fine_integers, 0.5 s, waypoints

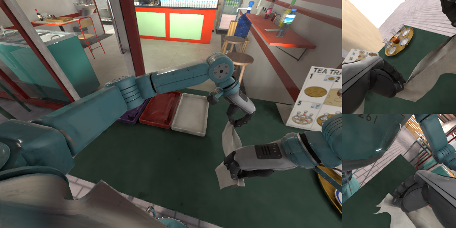R 332 -66 177, -1 1 -100, -23 97 1, 0, tips 16 43 123, 23 53 125, 3 53 124. L 513 -24 177, 2 0 -100, -23 97 0, 0, tips 12 -47 121, 22 -56 125, 4 -58 125. Base. Head 28 46. Camera 143 38 533, 61 33 -72, 47 -88 0
33203,-6604,17678,3553,-31165,-96,0,1612,4318,12260,2273,5305,12505,324,5339,12440,51349,-2442,17705,-3544,31061,29,0,1211,-4737,12125,2155,-5594,12493,365,-5815,12470,0,0,0,4892,8043

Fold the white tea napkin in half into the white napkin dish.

34756,-2440,18131,3399,-31138,-937,0,1908,6956,10907,1910,3418,11573,500,4490,11948,53074,1696,18167,-3559,30103,252,0,1887,-6848,10984,1939,-3740,11669,409,-4893,12069,0,5,0,4896,8043
